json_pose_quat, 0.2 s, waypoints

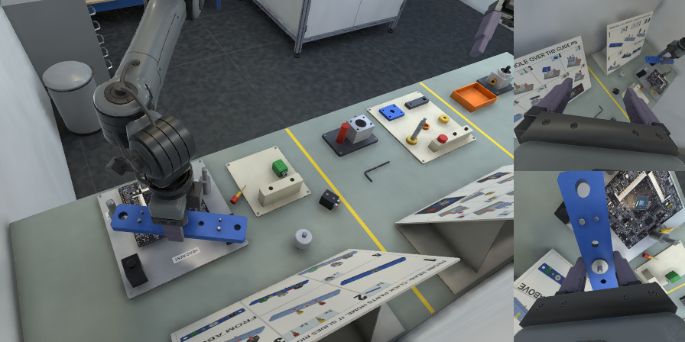R 310 -482 1006, -2 0 -100, -74 67 2, 50. L 495 107 1239, 32 -68 -66, -84 -53 15, 94. Base. Camera 618 -595 1563, -45 43 -79, 62 78 7
{"right": {"position": [0.310, -0.482, 1.006], "rotation": [0.010, 0.404, -0.915, -0.007], "gripper": 0.050}, "left": {"position": [0.495, 0.107, 1.239], "rotation": [0.254, 0.812, -0.413, 0.324], "gripper": 0.094}, "base": [0.000, 0.000, 0.000]}

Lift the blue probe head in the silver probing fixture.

{"right": {"position": [0.309, -0.480, 0.970], "rotation": [-0.002, 0.601, -0.800, -0.003], "gripper": 0.040}}
